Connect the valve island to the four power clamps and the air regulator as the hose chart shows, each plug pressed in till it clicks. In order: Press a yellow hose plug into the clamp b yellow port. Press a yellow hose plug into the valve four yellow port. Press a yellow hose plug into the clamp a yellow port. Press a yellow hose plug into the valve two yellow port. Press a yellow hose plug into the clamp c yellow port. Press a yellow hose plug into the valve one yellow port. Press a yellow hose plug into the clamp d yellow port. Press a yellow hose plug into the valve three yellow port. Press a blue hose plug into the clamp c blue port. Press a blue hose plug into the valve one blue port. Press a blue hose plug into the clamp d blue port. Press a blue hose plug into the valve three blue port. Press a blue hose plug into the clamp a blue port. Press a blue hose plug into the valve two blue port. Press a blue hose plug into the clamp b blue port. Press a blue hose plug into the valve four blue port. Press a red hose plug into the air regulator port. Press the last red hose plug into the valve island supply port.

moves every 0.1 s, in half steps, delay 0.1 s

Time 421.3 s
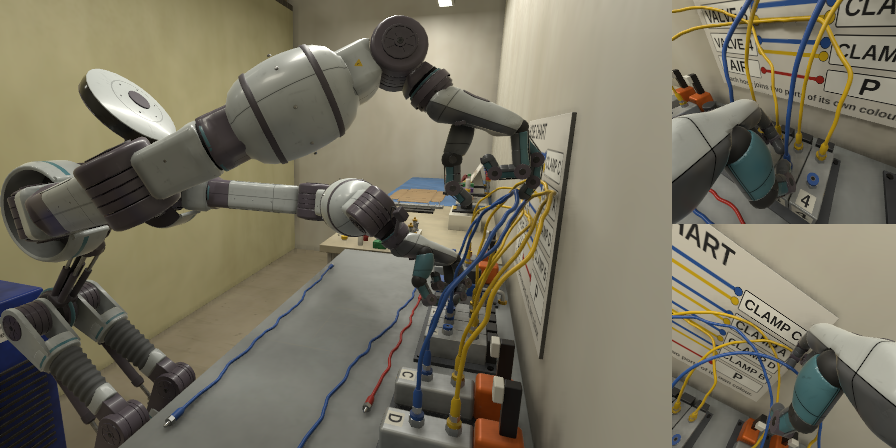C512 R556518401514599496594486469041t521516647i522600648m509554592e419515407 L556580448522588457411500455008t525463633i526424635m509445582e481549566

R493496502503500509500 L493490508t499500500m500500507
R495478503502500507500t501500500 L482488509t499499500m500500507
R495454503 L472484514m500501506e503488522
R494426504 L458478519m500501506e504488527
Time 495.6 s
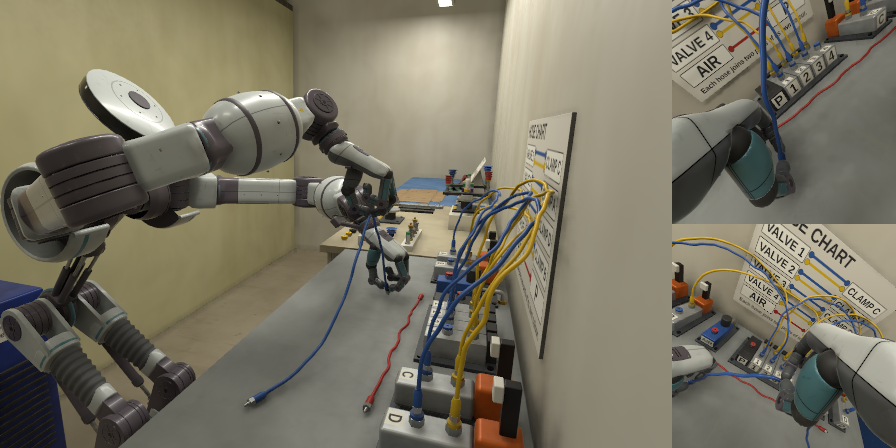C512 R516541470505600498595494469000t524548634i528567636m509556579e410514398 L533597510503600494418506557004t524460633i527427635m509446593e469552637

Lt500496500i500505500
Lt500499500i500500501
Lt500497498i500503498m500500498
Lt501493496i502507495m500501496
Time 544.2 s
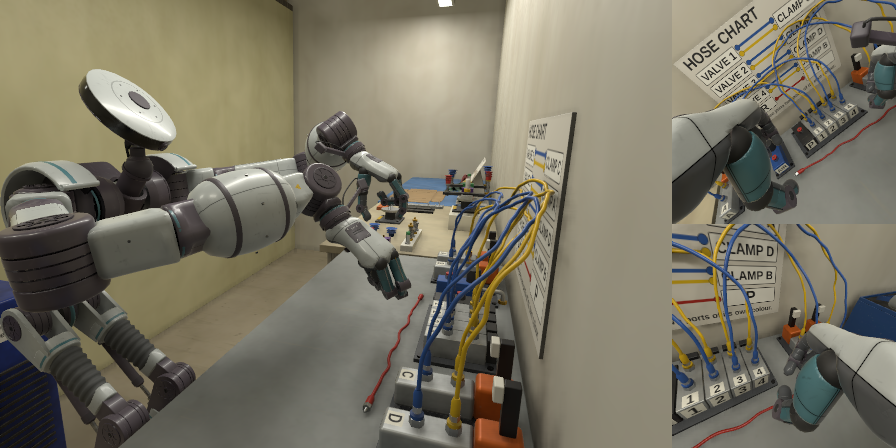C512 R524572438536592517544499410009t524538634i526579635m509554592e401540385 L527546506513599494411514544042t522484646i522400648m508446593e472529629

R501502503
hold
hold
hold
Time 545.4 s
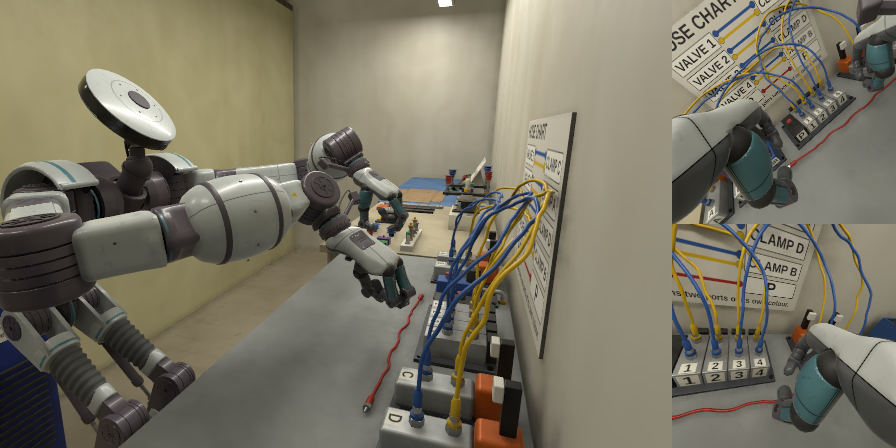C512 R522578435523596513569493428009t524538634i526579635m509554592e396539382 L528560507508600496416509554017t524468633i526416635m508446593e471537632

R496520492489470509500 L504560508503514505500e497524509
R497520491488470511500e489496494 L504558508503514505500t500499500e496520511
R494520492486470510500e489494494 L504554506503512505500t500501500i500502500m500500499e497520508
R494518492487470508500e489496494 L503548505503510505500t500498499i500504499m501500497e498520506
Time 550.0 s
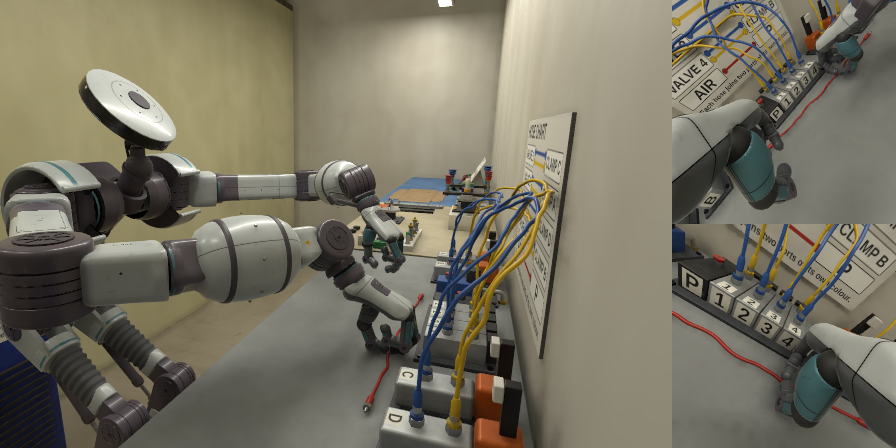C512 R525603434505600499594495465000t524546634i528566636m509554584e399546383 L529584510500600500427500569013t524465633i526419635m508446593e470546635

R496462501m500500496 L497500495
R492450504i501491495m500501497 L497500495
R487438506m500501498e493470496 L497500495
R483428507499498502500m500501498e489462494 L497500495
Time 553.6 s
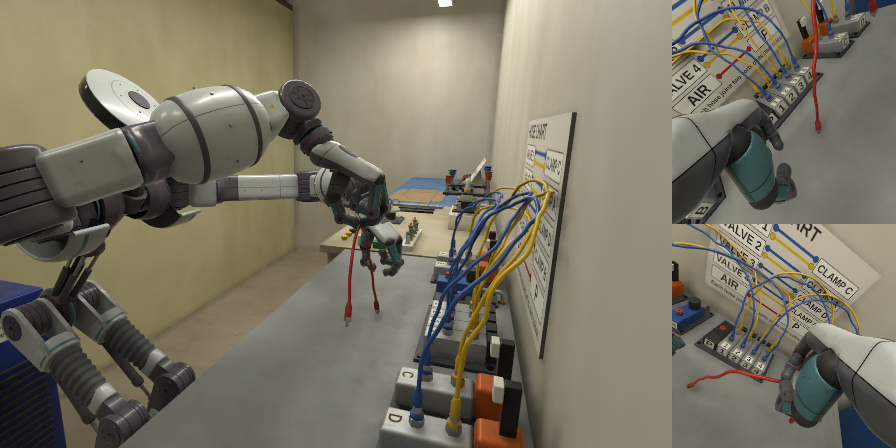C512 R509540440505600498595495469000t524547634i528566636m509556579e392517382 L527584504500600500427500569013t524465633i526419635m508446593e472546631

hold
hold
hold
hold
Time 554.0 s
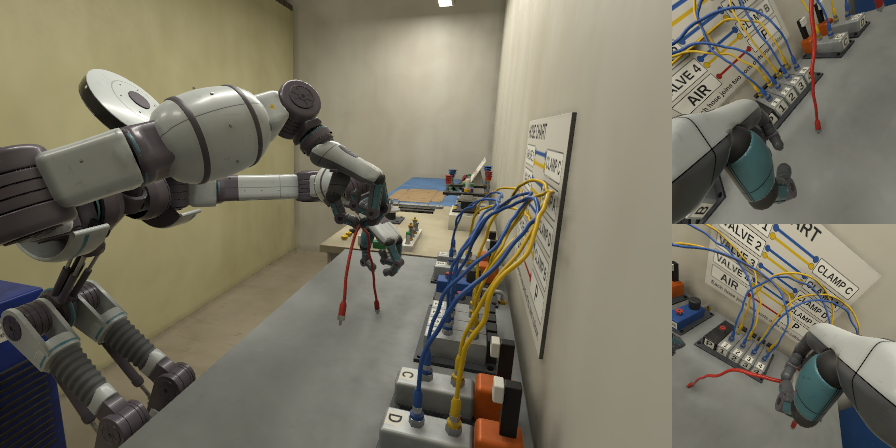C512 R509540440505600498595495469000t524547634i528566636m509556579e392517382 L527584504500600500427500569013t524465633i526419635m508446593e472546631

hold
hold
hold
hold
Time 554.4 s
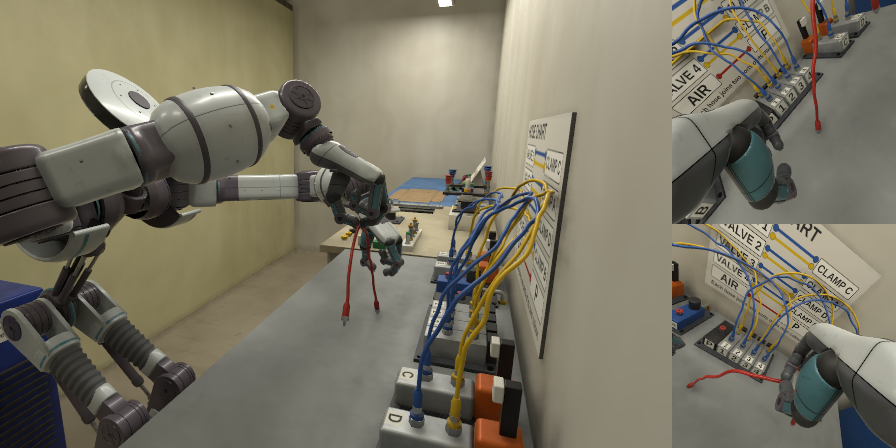C512 R509540440505600498595495469000t524547634i528566636m509556579e392517382 L527584504500600500427500569013t524465633i526419635m508446593e472546631

hold
hold
hold
hold
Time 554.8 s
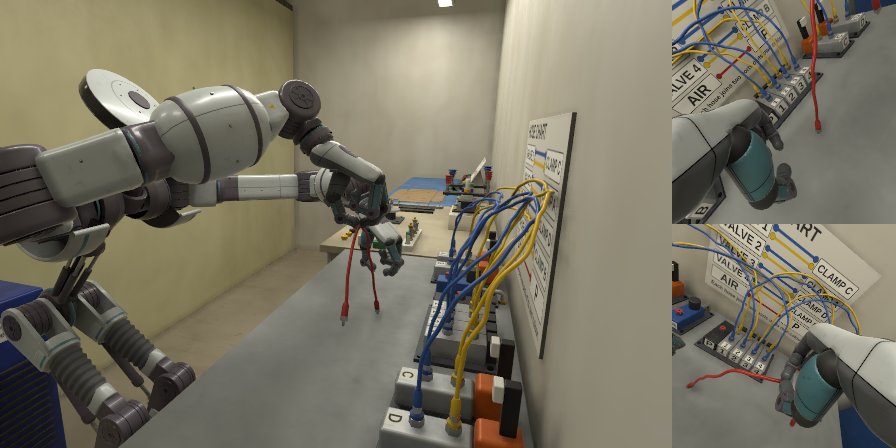C512 R509540440505600498595495469000t524547634i528566636m509556579e392517382 L527584504500600500427500569013t524465633i526419635m508446593e472546631

hold
hold
hold
hold
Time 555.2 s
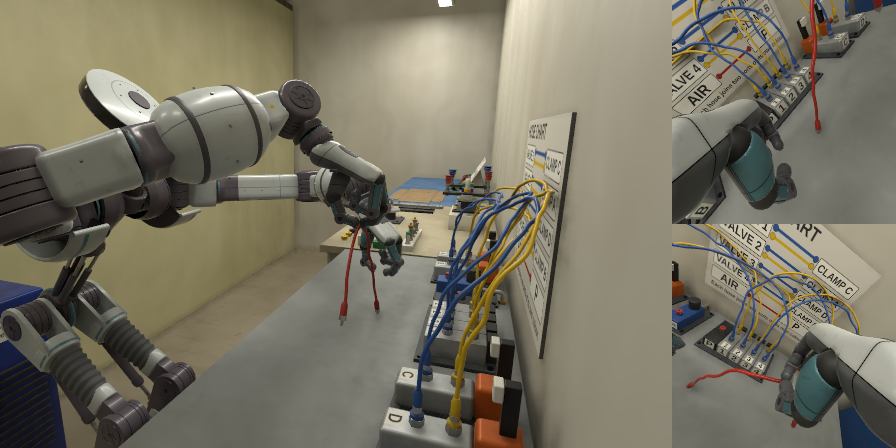C512 R509540440505600498595495469000t524547634i528566636m509556579e392517382 L527584504500600500427500569013t524465633i526419635m508446593e472546631

hold
hold
hold
hold
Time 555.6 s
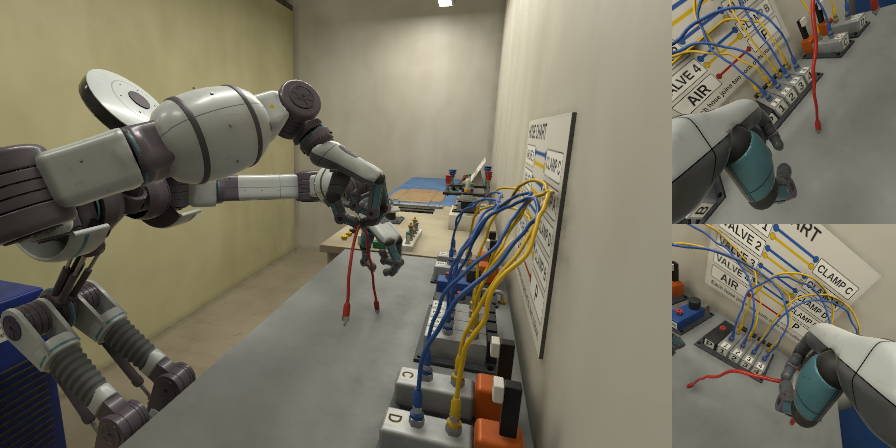C512 R509540440505600498595495469000t524547634i528566636m509556579e392517382 L527584504500600500427500569013t524465633i526419635m508446593e472546631

hold
hold
hold
hold
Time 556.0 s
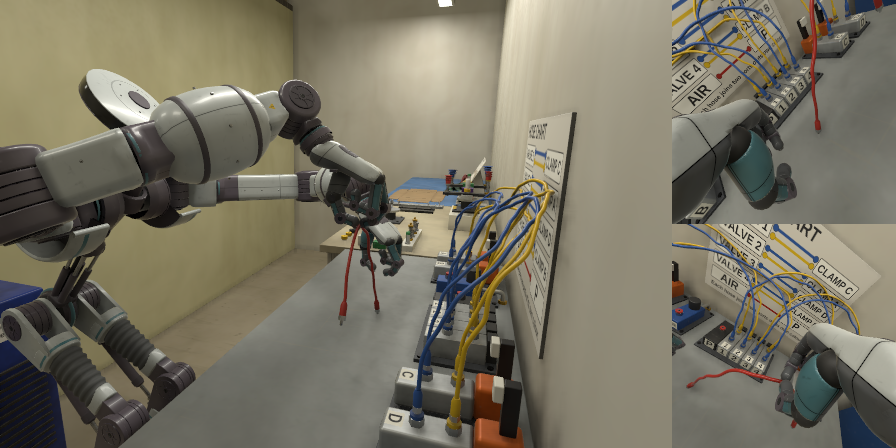C512 R509540440505600498595495469000t524547634i528566636m509556579e392517382 L527584504500600500427500569013t524465633i526419635m508446593e472546631

hold
hold
hold
hold
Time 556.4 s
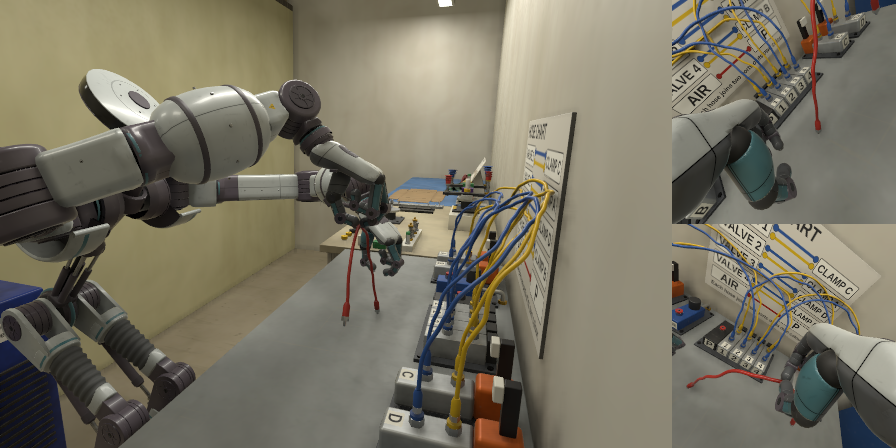C512 R509540440505600498595495469000t524547634i528566636m509556579e392517382 L527584504500600500427500569013t524465633i526419635m508446593e472546631

hold
hold
hold
hold
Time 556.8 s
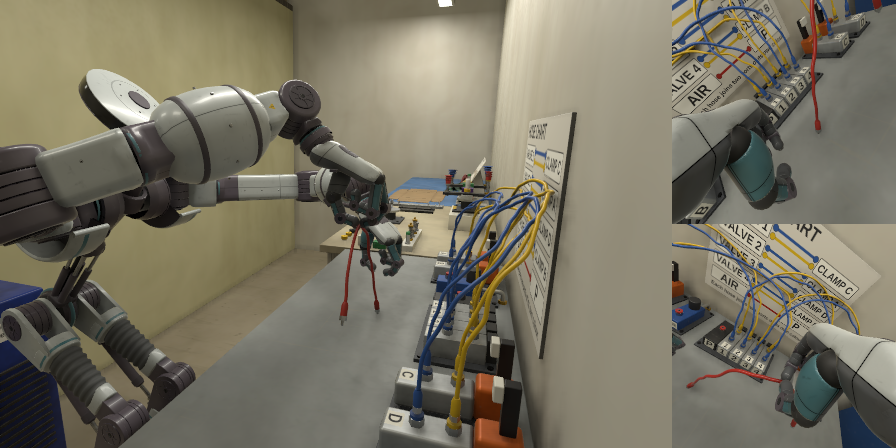C512 R509540440505600498595495469000t524547634i528566636m509556579e392517382 L527584504500600500427500569013t524465633i526419635m508446593e472546631

hold
hold
hold
hold
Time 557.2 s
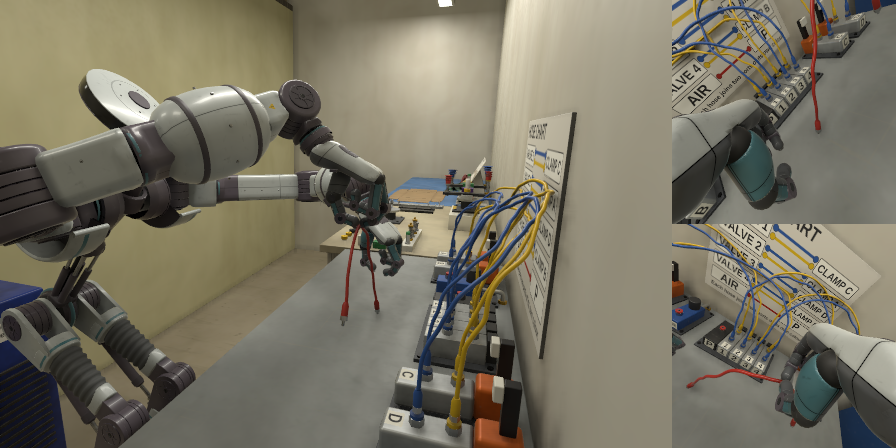C512 R509540440505600498595495469000t524547634i528566636m509556579e392517382 L527584504500600500427500569013t524465633i526419635m508446593e472546631

hold
hold
L498506487497494501500
L497514472495486503500
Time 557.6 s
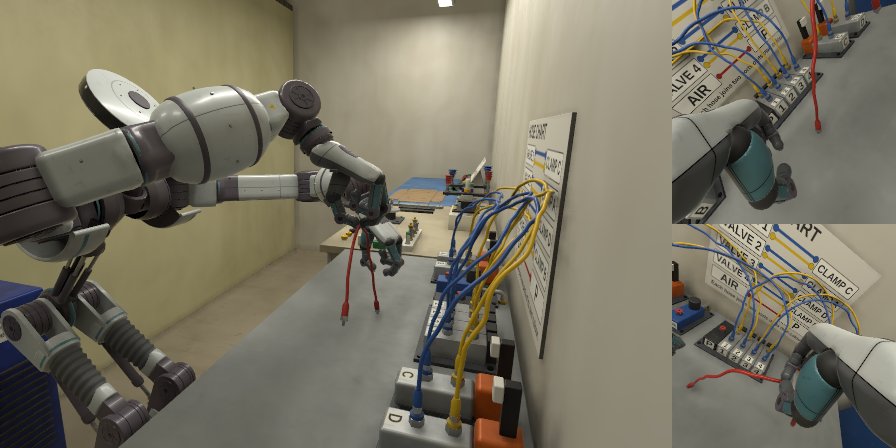C512 R509540440505600498595495469000t524547634i528566636m509556579e392517382 L527584504500600500427500568013t524465633i526419635m508446593e473546630

L498522457493480502500
L498526449491476503500
L496530442488472504500e515520456
L495532439489472502500e515516456
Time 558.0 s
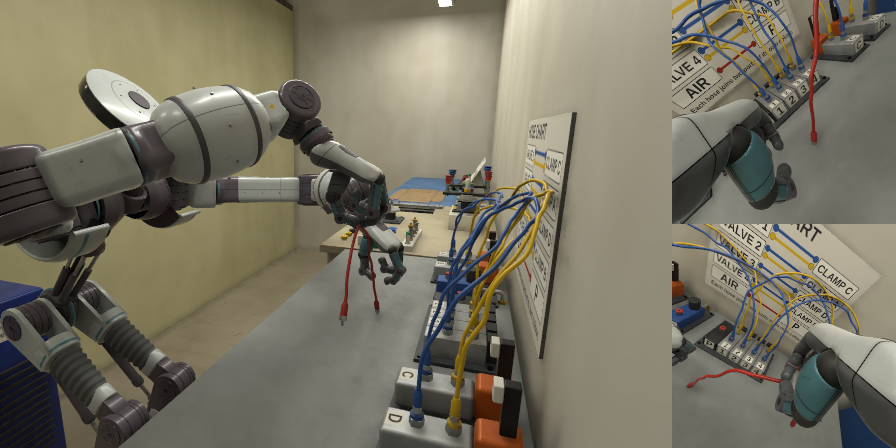C512 R509540440505600498595495469000t524547634i528566636m509556579e392517382 L526589492497600492415502553013t524465633i526419635m508446593e476550622

L491532444491478501500
L489532452494486500500
L489526465
L491518478
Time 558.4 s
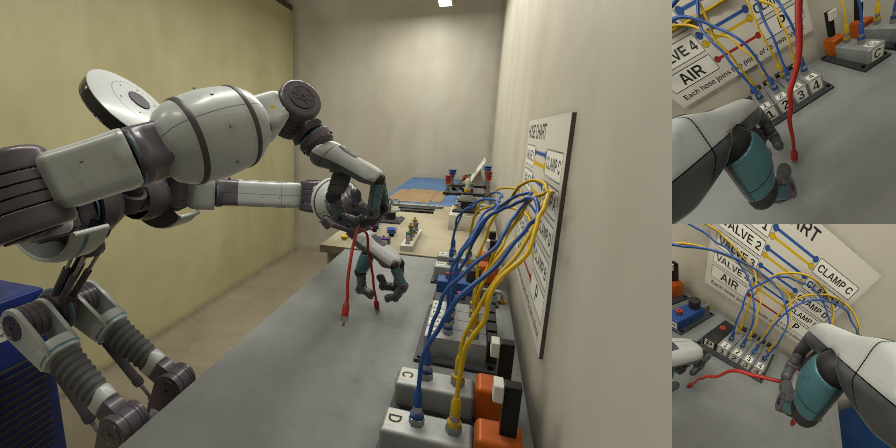C512 R509540440505600498595495469000t524547634i528566636m509556579e392517382 L524596481498599487410504543013t524465633i526419635m508446593e478554613

L495510490
hold
L500500500
hold
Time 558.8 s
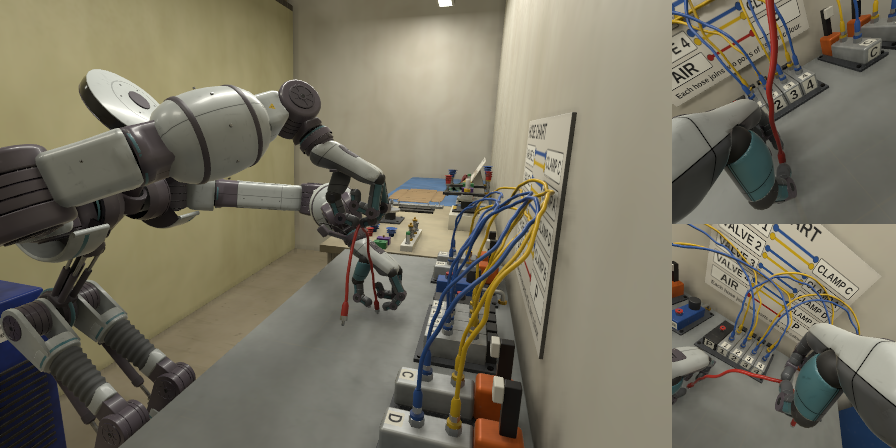C512 R509540440505600498595495469000t524547634i528566636m509556579e392517382 L524597480498599487410504543013t524465633i526419635m508446593e478555612

hold
hold
hold
Lt500499500i500501500
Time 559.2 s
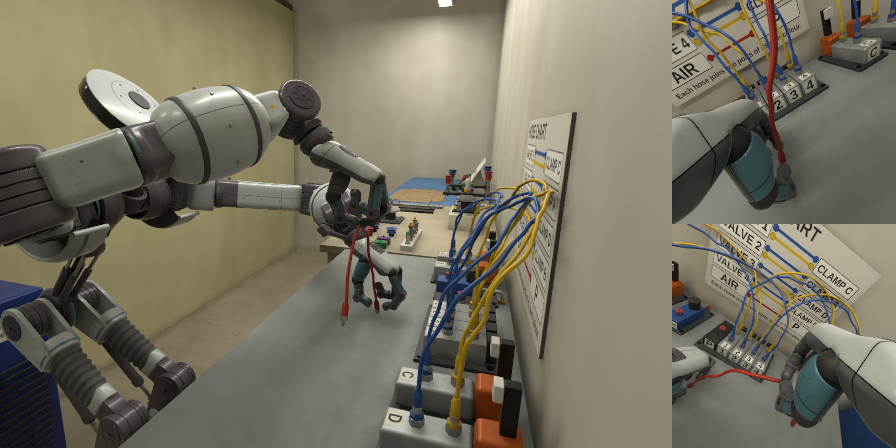C512 R509540440505600498595495469000t524547634i528566636m509556579e392517382 L524597480498599487410504543013t524465633i526419635m508446593e478555612

Lt500495500i500505500
hold
Li501505500
Li501505500
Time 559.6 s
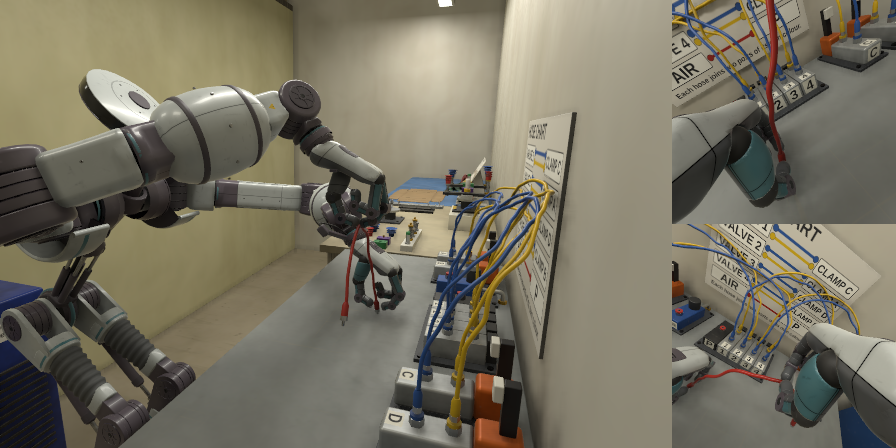C512 R509540440505600498595495469000t524547634i528566636m509556579e392517382 L524597480498599487410504543006t524461633i526423635m508446593e478555612

Lt500499500i501505500
Lt500498500i500505500
Lt500497500i500505500
Lt500496500i500505500
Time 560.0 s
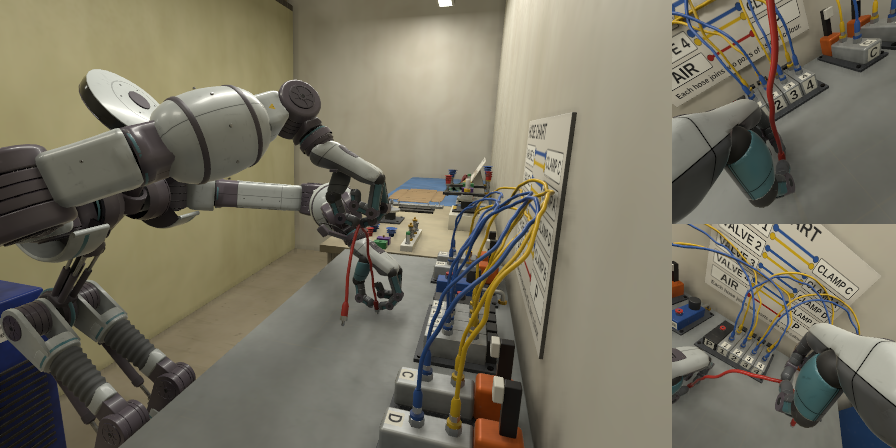C512 R509540440505600498595495469000t524547634i528566636m509556579e392517382 L524597480498599487410504543002t524459634i527429636m508446593e478555612

Lt500499499i500501499
Lt501495497i501504497m500500497
Lt501491495i502508495m500501496
Lt501490495i502509495
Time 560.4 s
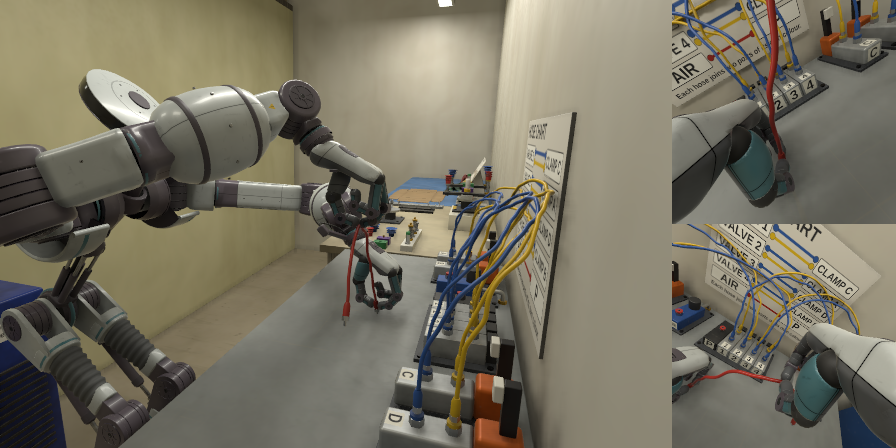C512 R509540440505600498595495469000t524547634i528566636m509556579e392517382 L524597480498599487410504543000t524458632i527430635m508446591e478555612

Lt501490496i502510495m500500496
Lm500500496
Lm500500496
Lm500500496
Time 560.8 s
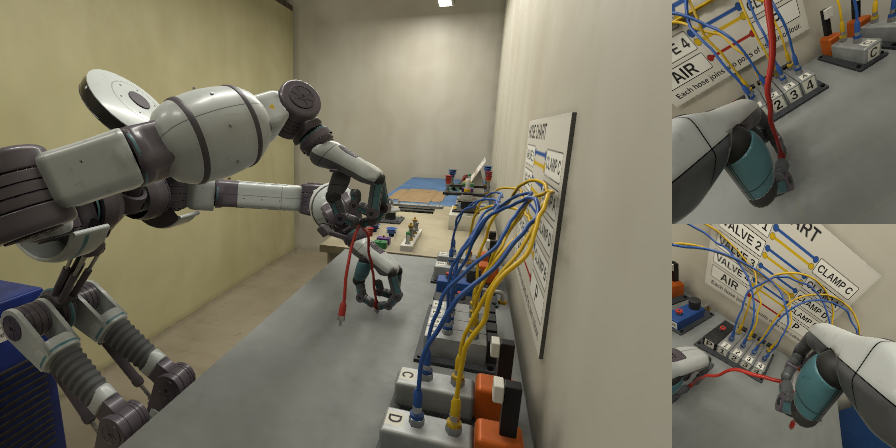C512 R509540440505600498595495469000t524547634i528566636m509556579e392517382 L524597480498599487410504543000t524457632i528430635m508446586e478555612

hold
Lm501500496
hold
Lm500500497
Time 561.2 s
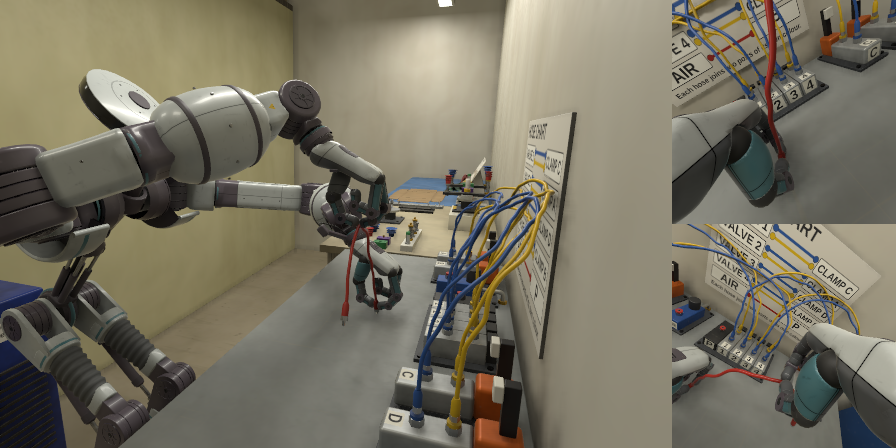C512 R509540440505600498595495469000t524547634i528566636m509556579e392517382 L524597480498599487410504543000t524457632i528430635m509446582e478555612

hold
Lm500499498
hold
hold
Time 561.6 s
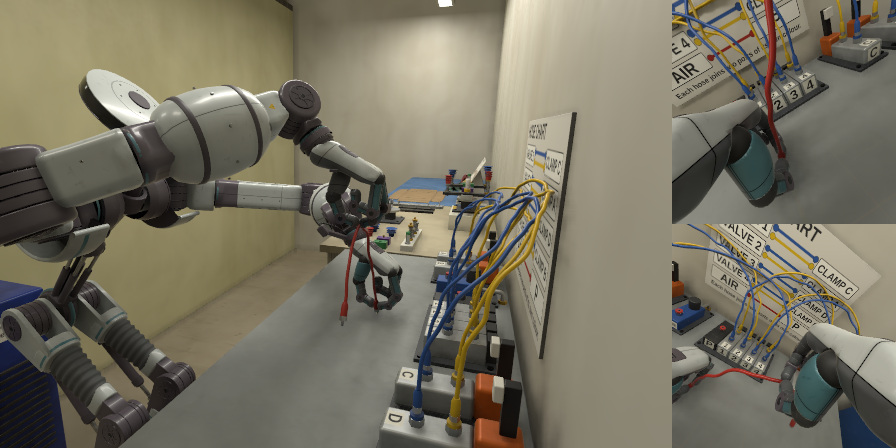C512 R509540440505600498595495469000t524547634i528566636m509556579e392517382 L524597480498599487410504543000t524457632i528430635m509445579e478555612

Lt502490496m500499499
hold
hold
hold
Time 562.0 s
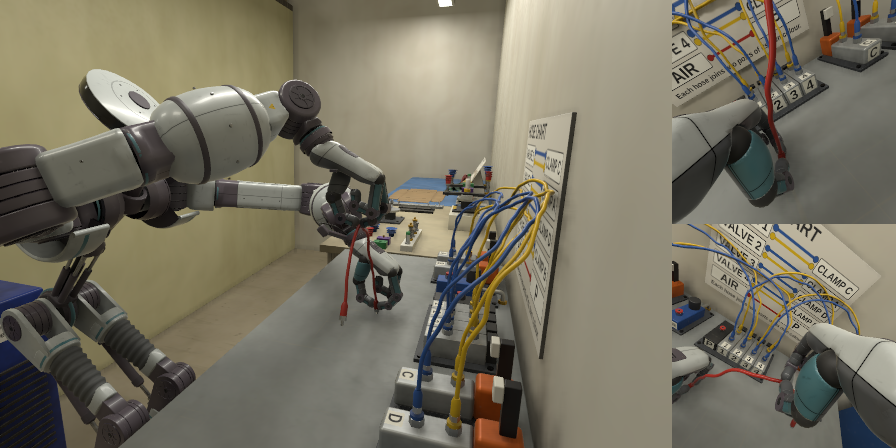C512 R509540440505600498595495469000t524547634i528566636m509556579e392517382 L524597480498599487410504543000t524457632i528430635m509445578e478555612

hold
hold
hold
hold
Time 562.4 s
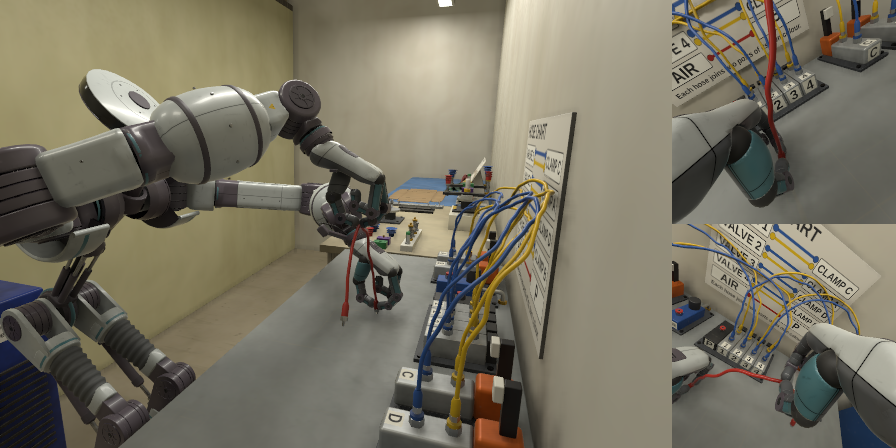C512 R509540440505600498595495469000t524547634i528566636m509556579e392517382 L524597480498599487410504543000t524457632i528430635m509444578e478555612

hold
hold
hold
R505494510 L503486503499498502500
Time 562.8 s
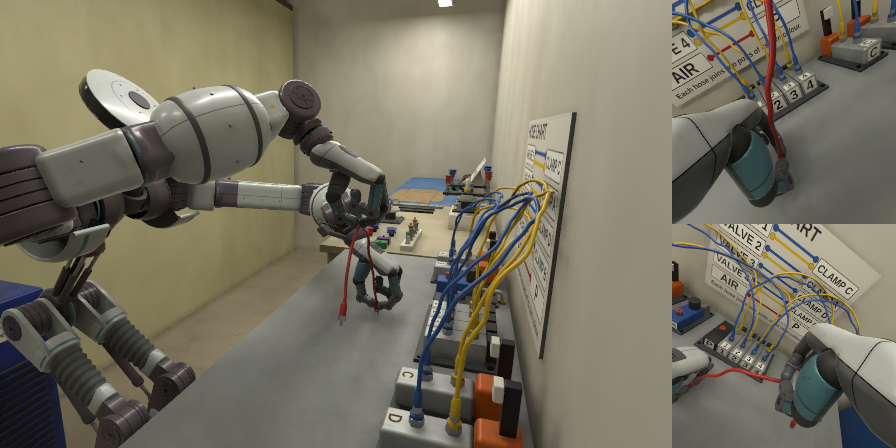C512 R509540440505600498595495469000t524547634i528566636m509556579e392517382 L524597480498599487410504543000t524457632i528430635m509444578e478555612

R512490521500502500500 L508468507497496501500
R519486532 L513448513496494501500e499474508
R525482540500502500500 L515438518496492501500e499470510
R530478548498504499500 L526426528491488501500e496470518
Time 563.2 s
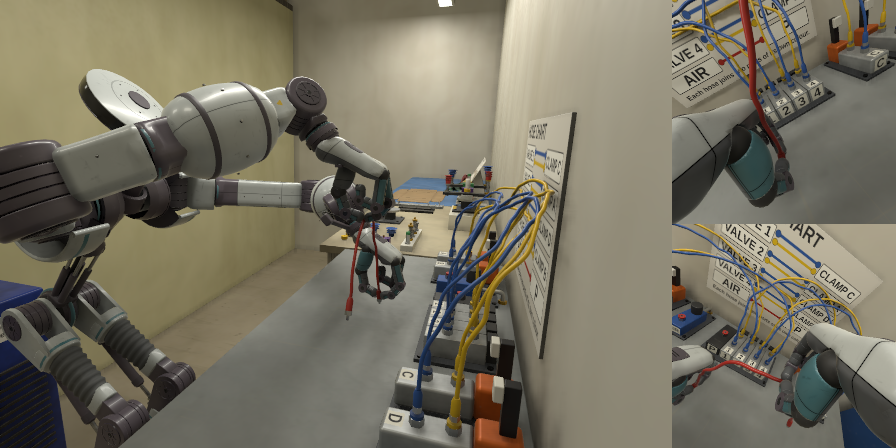C512 R513537447505600498594495468000t524547634i528566636m509556579e398515387 L526587482498599484408504539000t524457632i528430635m509444578e478551614

R534476556499504497500 L539428541489482502500e493476527
R538472563499504497500 L557446557486478504500e489488540
R541470567499504497500 L567470571482474504500e483504549
R544470570499504497500 L573488577480470504500e480514554
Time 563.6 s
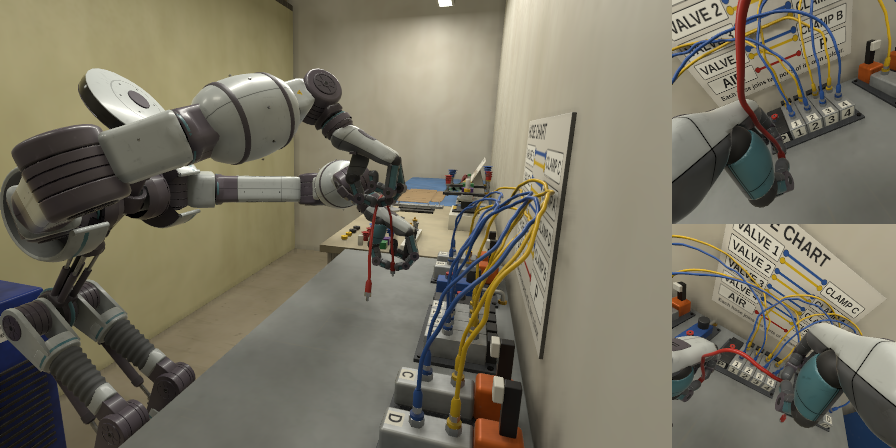C512 R522530461506600497593493464000t524547634i528566636m509556579e408509398 L539575496499596471402505520000t524457632i528430635m509444578e475548622

R542470569499504497500 L573490577480470504500e481510551
R537474561499504497500 L568494574482472504500e484508541
R533476551499504497500 L566494568484472503500e483510537
R528476543 L554494558487476502500e486508529
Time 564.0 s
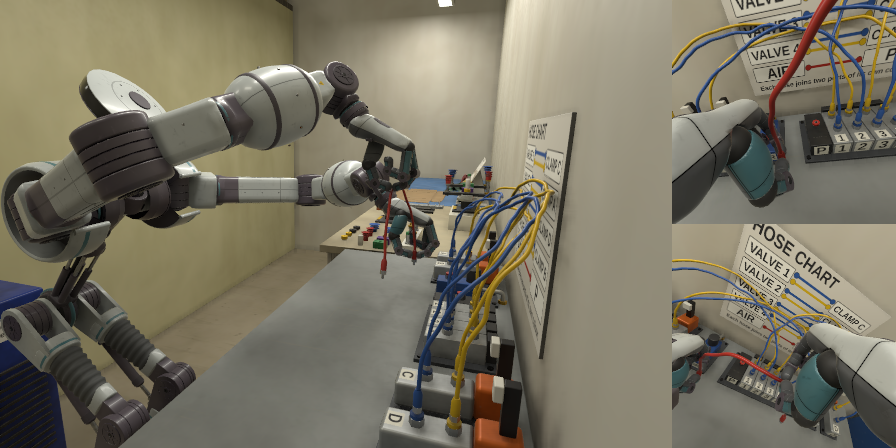C512 R529525473507600497592493462000t524547634i528566636m509556579e418504411 L553573509503591460400503501000t524457632i528430635m509444578e472550632

R521482537499502497500 L545496549489482502500e488508523
R516488527 L533496534491486501500e493506515
R511492518 L523498525494490500500e494502511
R506496508 L511502512
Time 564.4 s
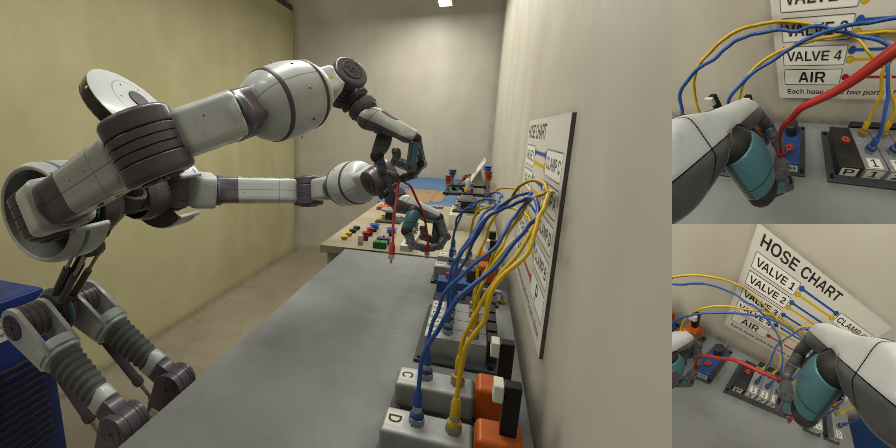C512 R533523479507600496592492461000t524547634i528566636m509556579e422502417 L561573518506588454401501489000t524457632i528430635m509444578e470552636

L503500503498498499500
L501500498500498500500
hold
hold
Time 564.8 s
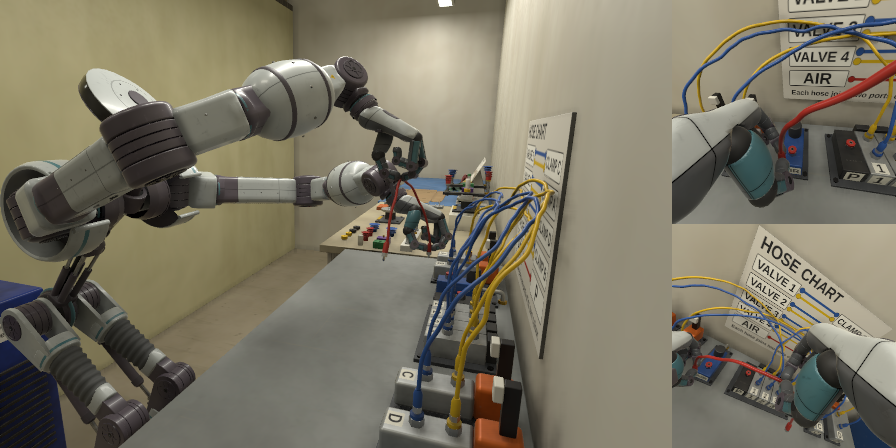C512 R533522480508600496592491461000t524547634i528566636m509556579e422502418 L561572518507588453401501488000t524457633i528430635m509444578e470552636

hold
hold
hold
hold
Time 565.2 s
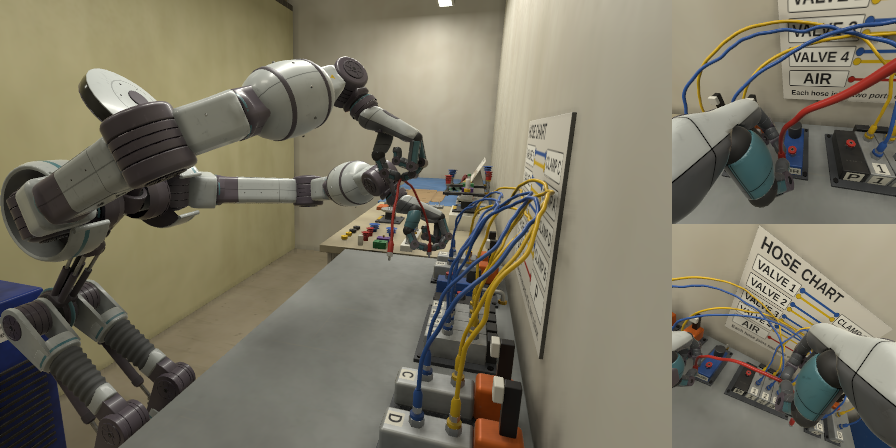C512 R533522480508600496592491461000t524547634i528566636m509556579e422502418 L561572518507588453401501488000t524457633i528430635m509444578e470552636

Lt503490496i501511494
hold
hold
hold
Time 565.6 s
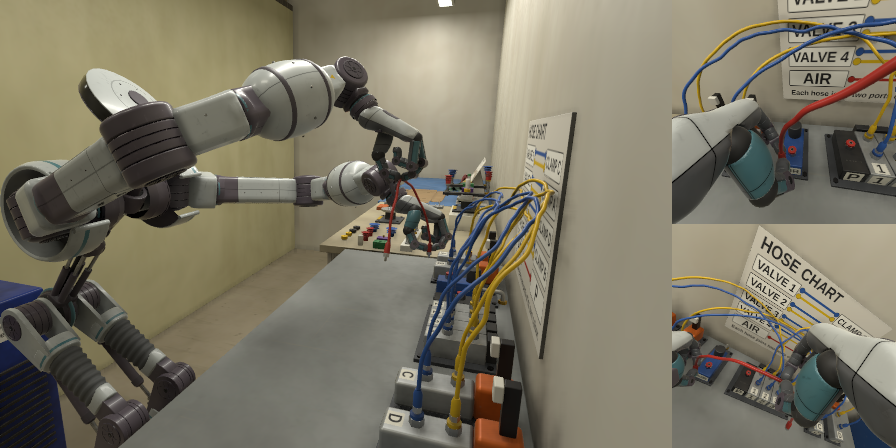C512 R533522480508600496592491461000t524547634i528566636m509556579e422502418 L561572518507588453401501488000t525458633i527430635m509444578e470552636

hold
hold
hold
hold
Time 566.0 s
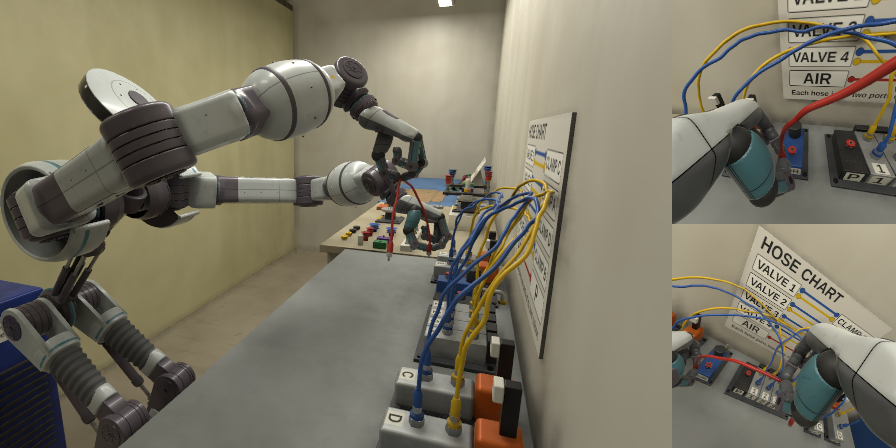C512 R533522480508600496592491461000t524547634i528566636m509556579e422502418 L561572518507588453401501488000t525458633i527430635m509444578e470552636

hold
hold
hold
hold
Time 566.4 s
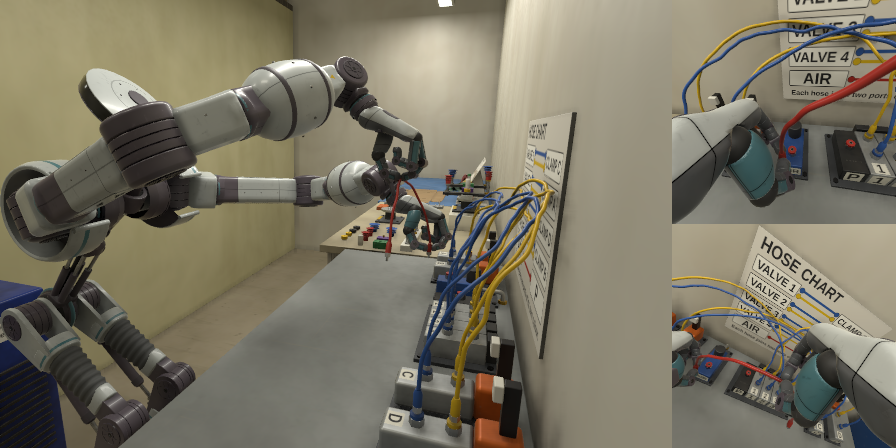C512 R533522480508600496592491461000t524547634i528566636m509556579e422502418 L561572518507588453401501488000t526458633i527430635m509444578e470552636

hold
hold
hold
hold
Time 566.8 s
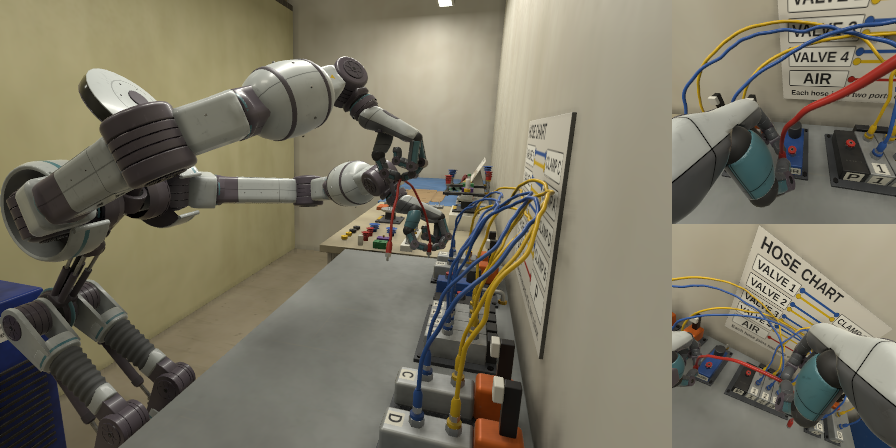C512 R533522480508600496592491461000t524547634i528566636m509556579e422502418 L561572518507588453401501488000t526458633i527430635m509444578e470552636

hold
hold
hold
hold
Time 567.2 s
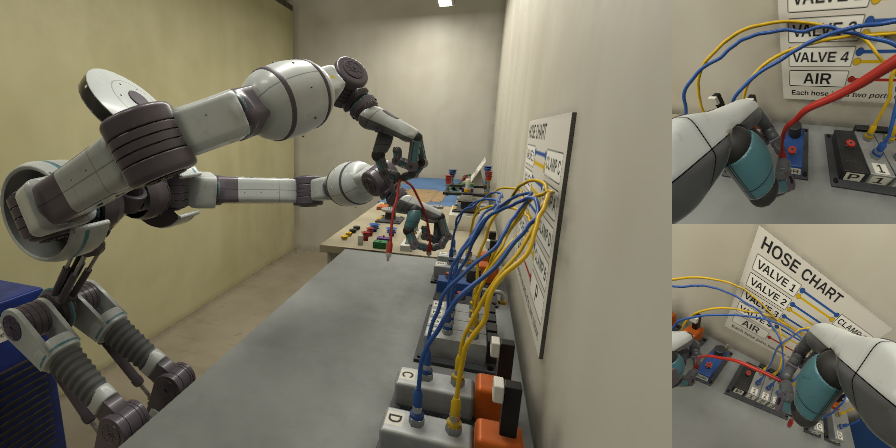C512 R533522480508600496592491461000t524547634i528566636m509556579e422502418 L561572518507588453401501488000t526458633i527431635m509444578e470552636

hold
hold
hold
hold
